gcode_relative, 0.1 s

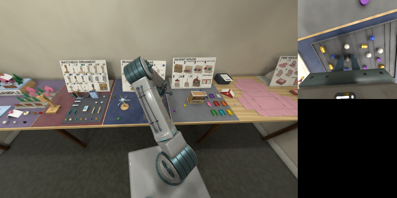R 534 -69 19, 0 1 -100, -94 35 1, 20. Base. Camera 0 134 713, 65 -14 -75, -21 -98 0

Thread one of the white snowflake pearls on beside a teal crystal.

G91 G1 X0.0 Y0.0 Z0.0 A0.0 B0.0 C0.0 S11.5
